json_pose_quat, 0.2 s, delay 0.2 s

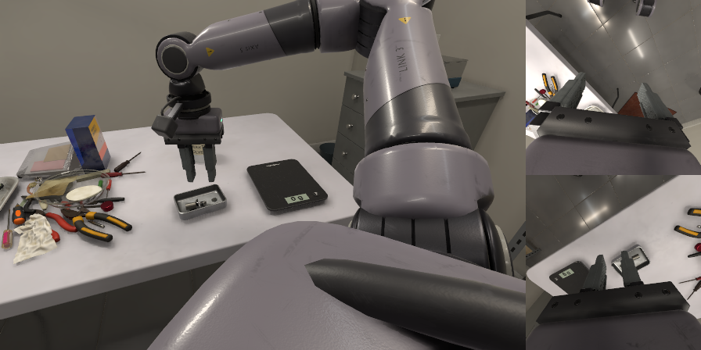R 392 -404 162, -1 0 -100, 90 45 -1, 29. L 403 -6 292, 0 0 -100, 0 100 0, 94. Camera 98 -80 434, 37 -75 -55, -89 -45 0
{"right": {"position": [0.392, -0.404, 0.162], "rotation": [0.004, -0.526, -0.850, 0.002], "gripper": 0.029}, "left": {"position": [0.403, -0.006, 0.292], "rotation": [0.001, 0.000, 1.000, 0.000], "gripper": 0.094}}

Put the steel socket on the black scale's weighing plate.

{"right": {"position": [0.445, -0.426, 0.132], "rotation": [0.000, -0.760, -0.650, -0.002]}, "left": {"rotation": [0.000, 0.000, 1.000, 0.000]}}
